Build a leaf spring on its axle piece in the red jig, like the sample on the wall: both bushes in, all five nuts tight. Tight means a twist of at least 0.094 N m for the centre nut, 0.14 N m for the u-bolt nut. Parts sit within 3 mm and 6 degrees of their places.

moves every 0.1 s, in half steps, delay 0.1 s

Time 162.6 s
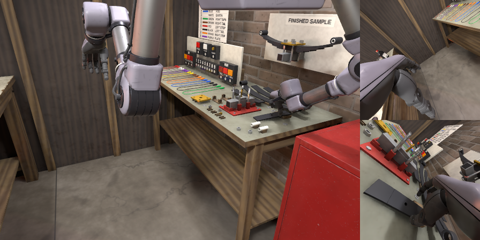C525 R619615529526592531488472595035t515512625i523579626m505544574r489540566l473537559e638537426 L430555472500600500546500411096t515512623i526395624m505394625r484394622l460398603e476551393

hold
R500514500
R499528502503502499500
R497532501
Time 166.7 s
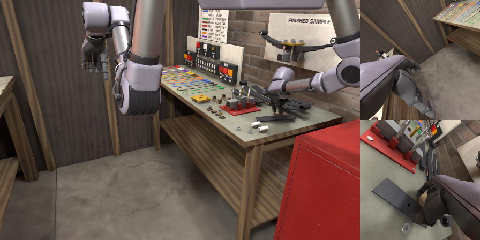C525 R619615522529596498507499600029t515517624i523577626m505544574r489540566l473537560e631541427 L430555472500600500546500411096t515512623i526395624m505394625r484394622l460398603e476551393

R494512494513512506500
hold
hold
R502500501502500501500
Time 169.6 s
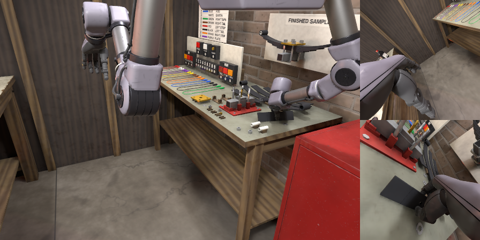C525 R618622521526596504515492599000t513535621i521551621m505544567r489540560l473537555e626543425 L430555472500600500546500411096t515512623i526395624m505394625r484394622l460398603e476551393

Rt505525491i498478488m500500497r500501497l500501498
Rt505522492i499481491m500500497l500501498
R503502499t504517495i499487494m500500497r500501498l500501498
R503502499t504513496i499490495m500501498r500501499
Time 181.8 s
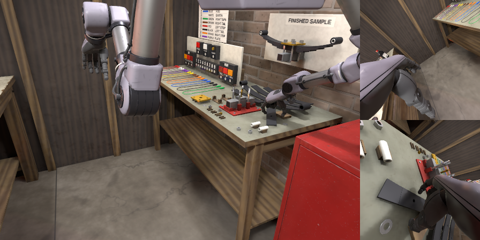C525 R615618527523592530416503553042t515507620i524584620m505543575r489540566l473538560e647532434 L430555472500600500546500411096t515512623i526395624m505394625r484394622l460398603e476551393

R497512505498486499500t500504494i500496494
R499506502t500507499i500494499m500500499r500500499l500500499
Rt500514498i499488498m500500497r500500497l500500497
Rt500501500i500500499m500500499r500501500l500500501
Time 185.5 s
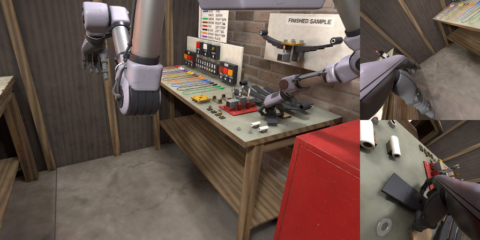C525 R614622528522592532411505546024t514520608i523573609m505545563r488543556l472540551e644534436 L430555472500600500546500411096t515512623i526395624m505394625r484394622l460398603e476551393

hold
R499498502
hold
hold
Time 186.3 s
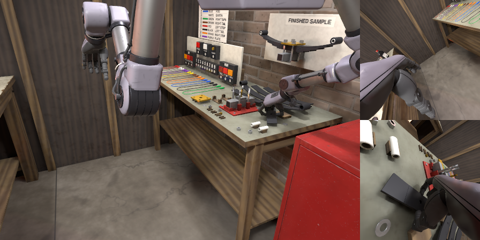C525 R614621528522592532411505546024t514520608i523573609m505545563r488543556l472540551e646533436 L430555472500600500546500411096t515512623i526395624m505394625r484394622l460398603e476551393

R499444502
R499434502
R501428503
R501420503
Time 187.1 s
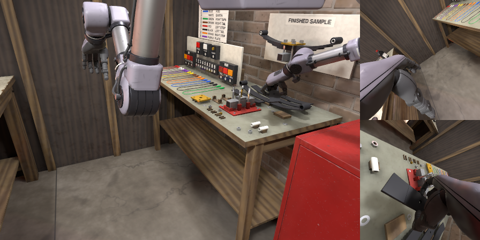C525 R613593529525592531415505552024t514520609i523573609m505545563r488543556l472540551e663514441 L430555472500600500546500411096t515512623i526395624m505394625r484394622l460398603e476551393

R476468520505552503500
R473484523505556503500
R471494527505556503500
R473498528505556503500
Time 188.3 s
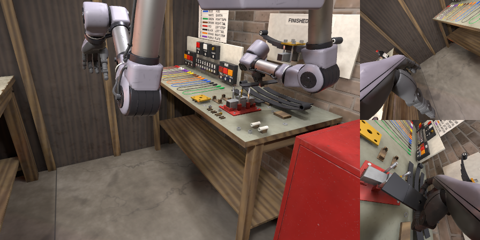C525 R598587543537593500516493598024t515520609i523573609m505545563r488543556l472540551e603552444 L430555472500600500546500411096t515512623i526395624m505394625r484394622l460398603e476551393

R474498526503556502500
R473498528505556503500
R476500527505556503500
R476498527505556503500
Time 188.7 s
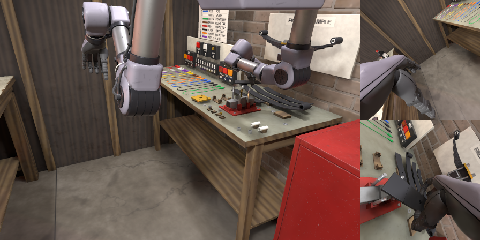C525 R593587548533594489553491584024t515520609i523573609m505545563r488543556l472540551e590551457 L430555472500600500546500411096t515512623i526395624m505394625r484394622l460398603e476551393

R474498526503556502500
R473498528503556502500
R474498526505556503500
R477502526505556503500
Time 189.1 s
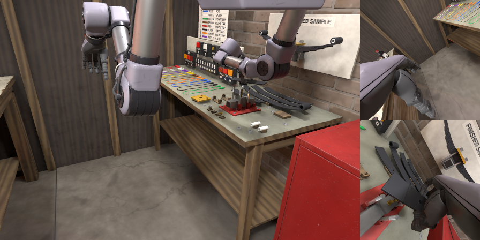C525 R588588553525595480582490556024t515520609i523573609m505545563r488543556l472540551e579546472 L430555472500600500546500411096t515512623i526395624m505394625r484394622l460398603e476551393

R478508524505554503500
R484520518503542502500
R488530511503526502500
R495532504501512503500
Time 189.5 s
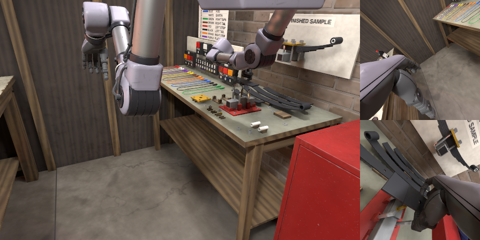C525 R583591557516596476596490525024t515520609i523573609m505545563r488543556l472540551e574540484 L430555472500600500546500411096t515512623i526395624m505394625r484394622l460398603e476551393

R498524503
R501512503500500500500
R502504501
hold
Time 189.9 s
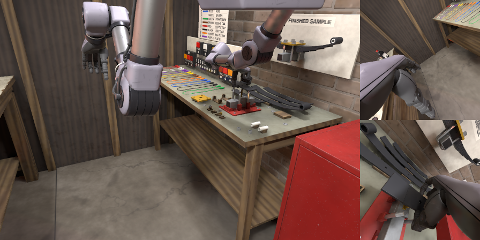C525 R583596557515596476597491522024t515520609i523573609m505545563r488543556l472540551e573539485 L430555472500600500546500411096t515512623i526395624m505394625r484394622l460398603e476551393

R499498502
hold
hold
hold
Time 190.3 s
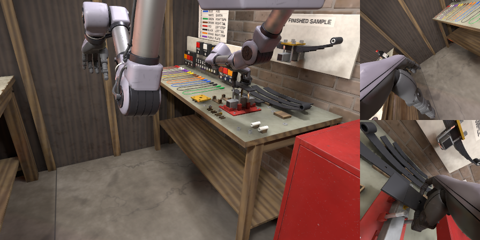C525 R583596557515596476597491522024t515520609i523573609m505545563r488543556l472540551e573539485 L430555472500600500546500411096t515512623i526395624m505394625r484394622l460398603e476551393

hold
hold
R500498500499498502500
R498502499496496502500
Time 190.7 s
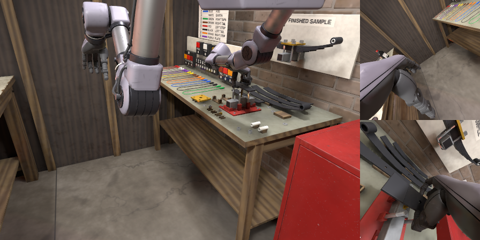C525 R583596557515596476597491522024t515520609i523573609m505545563r488543556l472540551e573539485 L430555472500600500546500411096t515512623i526395624m505394625r484394622l460398603e476551393

R500506500496496502500
R500508500
R502508501
R502510501
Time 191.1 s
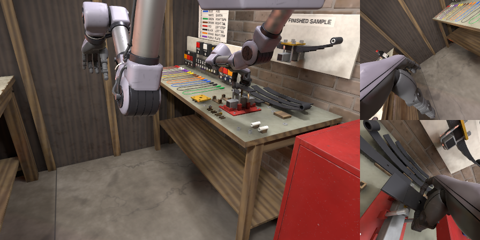C525 R583597557514596474597493524024t515520609i523573609m505545563r488543556l472540551e573539485 L430555472500600500546500411096t515512623i526395624m505394625r484394622l460398603e476551393

R501510503
R499510502
R499508502
R499508502
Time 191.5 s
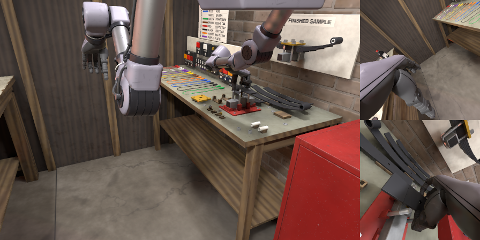C525 R583600557514596474597492524024t515520609i523573609m505545563r488543556l472540551e573538486 L430555472500600500546500411096t515512623i526395624m505394625r484394622l460398603e476551393

R499508502
R498510499
R498510499
R500510500
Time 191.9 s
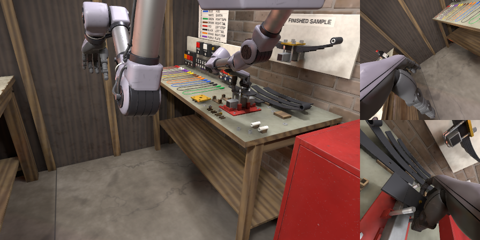C525 R583602556514596474597493524024t515520609i523573609m505545563r488543556l472540551e573538486 L430555472500600500546500411096t515512623i526395624m505394625r484394622l460398603e476551393

R501508503
R501508503
R499508502
R500510500
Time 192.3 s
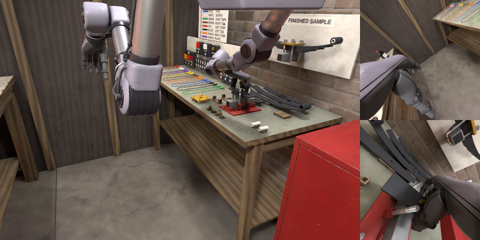C525 R583605557514596474597493524024t515520609i523573609m505545563r488543556l472540551e572537487 L430555472500600500546500411096t515512623i526395624m505394625r484394622l460398603e476551393

R499510502
R501510503
R501508503
R502508501
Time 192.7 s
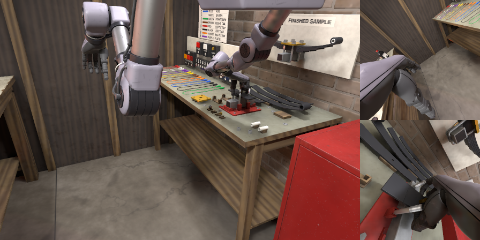C525 R583607557514596474597492524024t515520609i523573609m505545563r488543556l472540551e572537488 L430555472500600500546500411096t515512623i526395624m505394625r484394622l460398603e476551393

R502510501
R502514501
R500498500
R500496496
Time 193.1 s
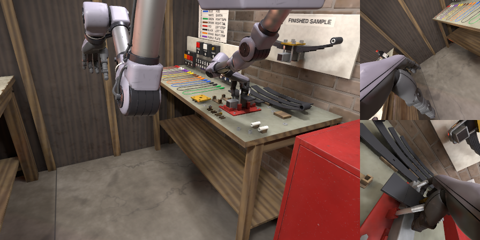C525 R583608558513596475597493524024t514520609i523572609m505545562r488543556l472540551e572537488 L430555472500600500546500411096t515512623i526395624m505394625r484394622l460398603e476551393

hold
Rt502522492
hold
hold
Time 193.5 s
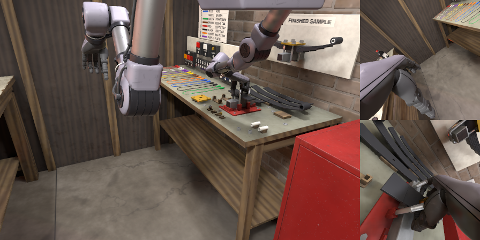C525 R583608557514596475597493524024t515520609i523572609m505545563r488543556l472540551e572537488 L430555472500600500546500411096t515512623i526395624m505394625r484394622l460398603e476551393

hold
Rt503519494i498482492
Rt503518495i498483493
Rt503517496i499484494
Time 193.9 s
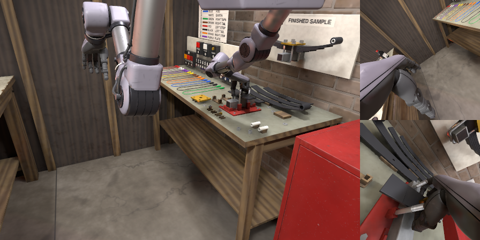C525 R583608557514596474597493524024t514520608i523572609m505545563r488543556l472540551e572537488 L430555472500600500546500411096t515512623i526395624m505394625r484394622l460398603e476551393

Rt503516496i499485494
hold
hold
Rt502514496i499487495
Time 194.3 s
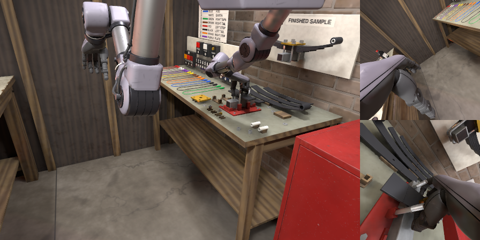C525 R583608557514596474597493524024t515520609i523573609m505545563r488543556l472540551e572537488 L430555472500600500546500411096t515512623i526395624m505394625r484394622l460398603e476551393

Rt502513496i499488495
Rt502512497i499489496
hold
Rt501511497
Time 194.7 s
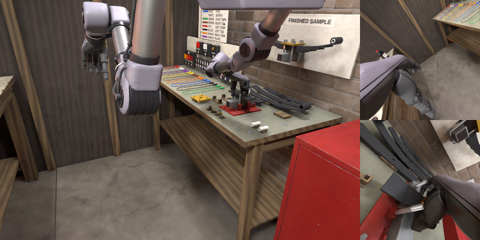C525 R583608557514596474597493524025t516519609i523573609m505545563r488543556l472540551e572537488 L430555472500600500546500411096t515512623i526395624m505394625r484394622l460398603e476551393

Ri499490496
hold
hold
Rt501510498i499491497
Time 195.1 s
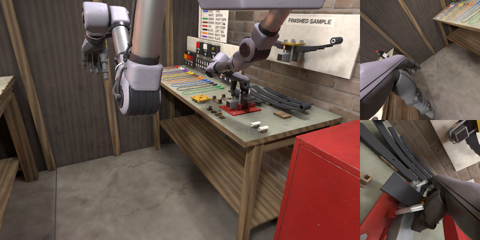C525 R583608557514596474597493524025t516519609i523573609m505545563r488543556l472540551e572537488 L430555472500600500546500411096t515512623i526395624m505394625r484394622l460398603e476551393

Rt501509498i499492497
Rt501508498
hold
Ri500493498
Rt500507498
hold
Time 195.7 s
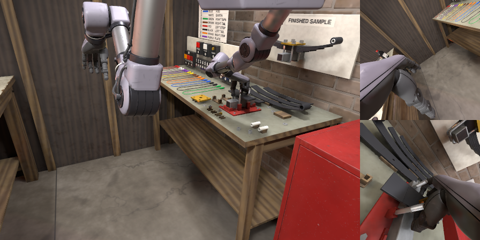C525 R583608557514596474597493524025t516519609i523573610m505545563r488543556l472540551e572537488 L430555472500600500546500411096t515512623i526395624m505394625r484394622l460398603e476551393

hold
Rt501506499i500494498
hold
Rt501505499i500495498
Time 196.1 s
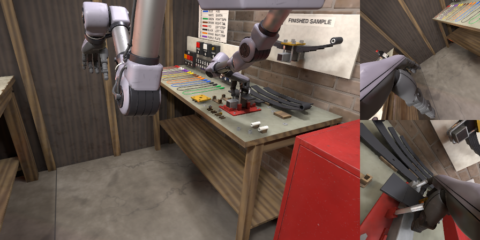C525 R583608557514596474597493524026t516518609i523573610m505545563r488543556l472540551e572537488 L430555472500600500546500411096t515512623i526395624m505394625r484394622l460398603e476551393

Rt500505499m500500501r500500501
Rl500499501
Rm500500502
Ri500496499r500499501
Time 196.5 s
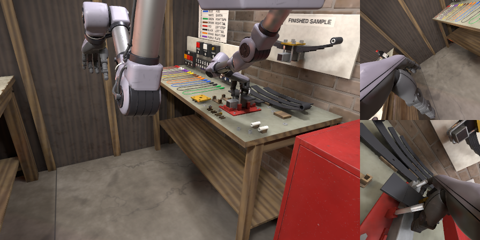C525 R583608557514596474597493524026t516518609i523573610m505545563r488543557l472540551e572537488 L430555472500600500546500411096t515512623i526395624m505394625r484394622l460398603e476551393

Rt500505499l500500501
Rm500500501r500499501
R500502500m500500501
R500504500r500500501
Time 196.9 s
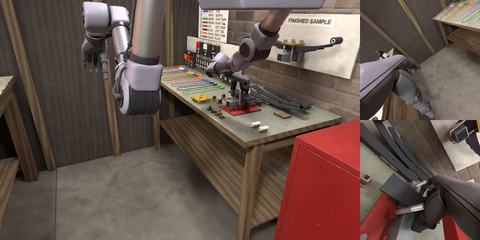C525 R583608557514596474597493524026t515518609i523574610m505545565r488542558l472540552e572537488 L430555472500600500546500411096t515512623i526395624m505394625r484394622l460398603e476551393

R500506500m500500501l500499501
R500508500
hold
R500498500500500500500
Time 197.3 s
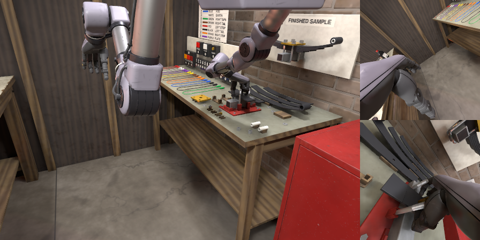C525 R583608557514596475597492524025t514519609i523573609m505545565r488542558l473539553e572536488 L430555472500600500546500411096t515512623i526395624m505394625r484394622l460398603e476551393

hold
hold
R500500500
hold
hold
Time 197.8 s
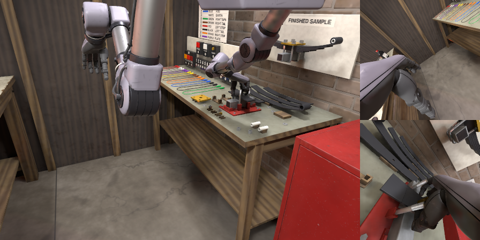C525 R583608557514596475597492524025t515519609i523573609m505545566r488542558l473539553e572537488 L430555472500600500546500411096t515512623i526395624m505394625r484394622l460398603e476551393

R500498500500500500500
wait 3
R500502500t501503500
Rt501501500i500499500
Rt500499500i500501500
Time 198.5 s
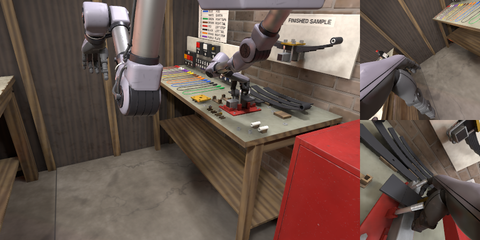C525 R583608557514596475597492524025t515520609i523573610m505545566r488542558l473539553e572537488 L430555472500600500546500411096t515512623i526395624m505394625r484394622l460398603e476551393

hold
Rt500499500
Rt500499500i500502500
Rt500498500i500503500
Rt500497500
Ri500501500
Rt500499500
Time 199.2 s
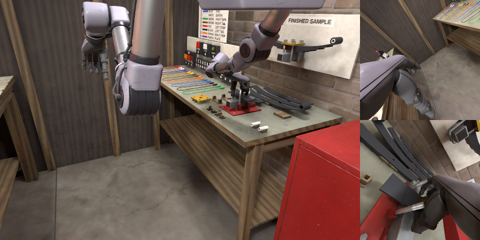C525 R583608557514596475597492524030t515516609i524576610m505545566r488542558l473539553e572537488 L430555472500600500546500411096t515512623i526395624m505394625r484394622l460398603e476551393

hold
Rt500501500
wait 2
R499478502497500501500
R499456502
R502436501
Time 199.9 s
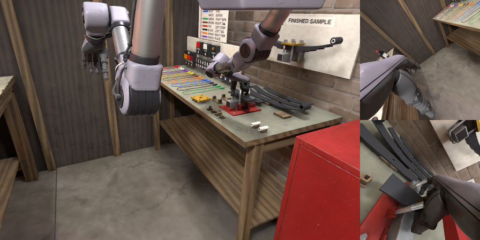C525 R583605557513596475597493524030t515516609i524576610m505545566r488542558l473539553e572538487 L430555472500600500546500411096t515512623i526395624m505394625r484394622l460398603e476551393

R502432497m500499504r500499503l500499503
R501436498t501500500m500499505r500499505l500499504
R501446498m500500506r500499505l500499505
R501468498m500500505r500499504
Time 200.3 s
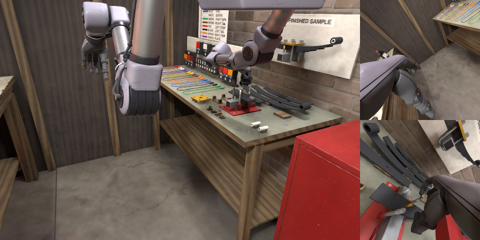C525 R583592557513596475597493524029t515516609i524576610m505544570r489541562l473538556e574540484 L430555472500600500546500411096t515512623i526395624m505394625r484394622l460398603e476551393

Rr500499503l500500502
hold
Rm500500501
hold
B504502499
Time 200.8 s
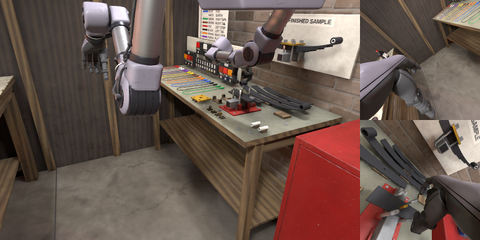C525 R583589557513596474597493524029t515516609i524576610m505544574r489540566l473538559e574540484 L430555472500600500546500411096t515512623i526395624m505394625r484394622l460398603e476551393

B511505497
B520508494
B528511492
B535514490
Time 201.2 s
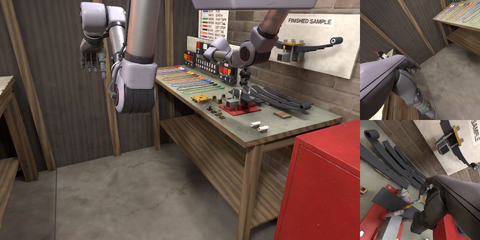C525 R580589560513596474597493523029t515516609i524576610m505544574r489540566l473538559e572540487 L427555477500600500545500410096t515512623i526395624m505394625r484394622l460398603e473551396

B542517488
B550520486
B555522485
B559524484
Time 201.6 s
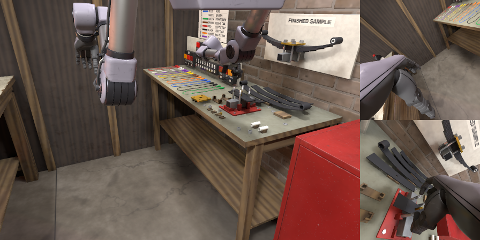C525 R571589572512596474598493520029t515516609i524576610m505544574r489540566l473538559e561540498 L414555495500600500541500409096t515512623i526395624m505394625r484394622l460398603e459551411

B563526483
B565526482
B568527480
B569528480
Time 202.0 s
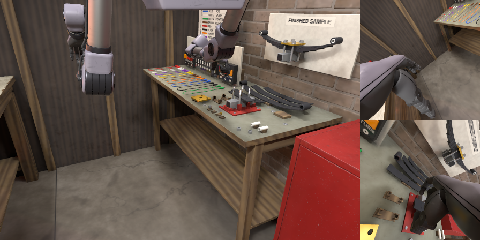C525 R556589591511596473599493514029t515516609i524576610m505544574r489540566l473538559e540540521 L395555524500600500536500407096t515512623i526395624m505394625r484394622l460398603e433551440

B568528481
B567527482
B565525482
B560524483
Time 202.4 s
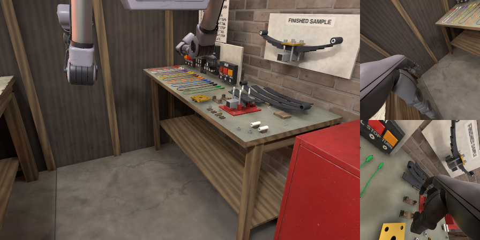C525 R543589611509596472599493509029t515516609i524576610m505544574r489540566l473538559e523540541 L379555552500600500531500405096t515512623i526395624m505394625r484394622l460398603e412551466

B556523484
B551521485
B546518487
B539516489
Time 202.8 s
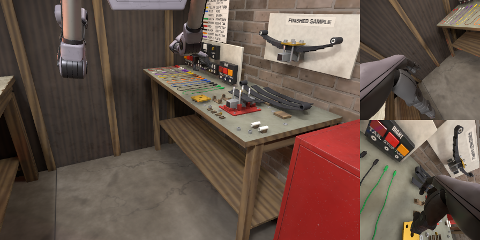C525 R534589627508596472600493504029t515516609i524576610m505544574r489540566l473538559e512540557 L368555575500600500527500404096t515512623i526395624m505394625r484394622l460398603e397551488

B531513492
B524510493
B515506496
B507503498
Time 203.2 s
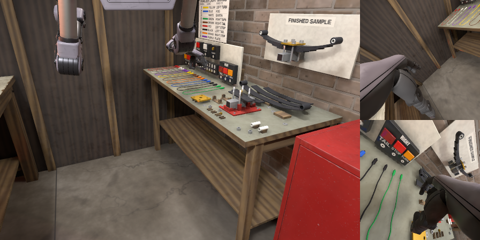C525 R530589634507596472600493502029t515516609i524576610m505544574r489540566l473538559e506540566 L363555586500600500525500403096t515512623i526395624m505394625r484394622l460398603e390551498

hold
hold
hold
hold
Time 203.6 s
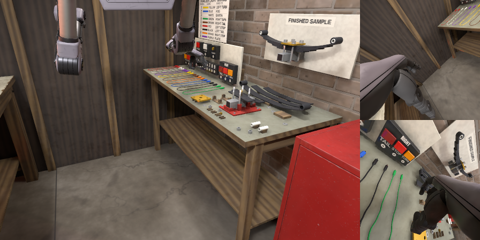C525 R530589634507596472600493502029t515516609i524576610m505544574r489540566l473538559e506540566 L363555586500600500525500403096t515512623i526395624m505394625r484394622l460398603e390551498

hold
R528508485500498500500
R559518466502494501500
R592530447503490502500
R608536438503488502500
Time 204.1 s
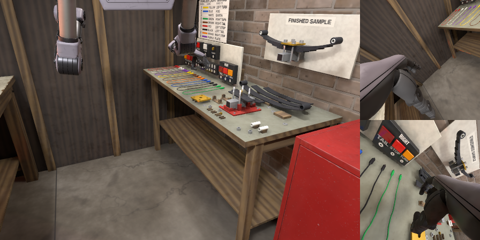C525 R538591630508596473600493505029t515516609i524576610m505544574r489540566l473538559e514544558 L363555586500600500525500403096t515512623i526395624m505394625r484394622l460398603e390551498

R620538434503488502500
R623540433503486502500t500501500
R624544434503486502500
R624544434503486502500
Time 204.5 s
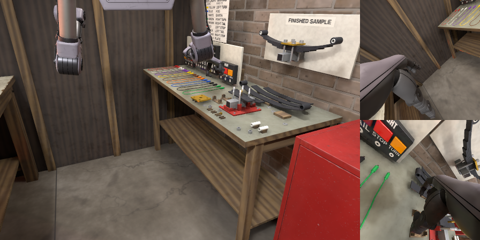C525 R559599618508597475599495513029t515516609i524576610m505544574r489540566l473538559e530547545 L363555586500600500525500403096t515512623i526395624m505394625r484394622l460398603e390551498

R624542438505488503500
R625538440505488503500i500499500
R625540440503488502500
R615540445503488502500
